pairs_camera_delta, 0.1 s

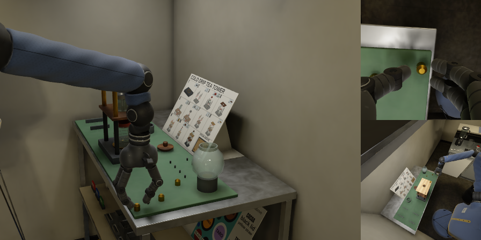R -126 233 1212, -6 96 28, -91 7 -40, 31, tips 0 -27 177, 15 26 178, -15 26 178. Base. Camera 643, 1 -95 -31

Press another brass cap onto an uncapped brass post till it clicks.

position x=+0 y=+5 z=+2 rotation rx=+0.0 ry=+0.0 rz=-0.1 grip=-1 thumb thumb_x=+0 thumb_y=-1 thumb_z=+0 index index_x=+0 index_y=+0 index_z=+0 middle middle_x=+0 middle_y=+0 middle_z=+0
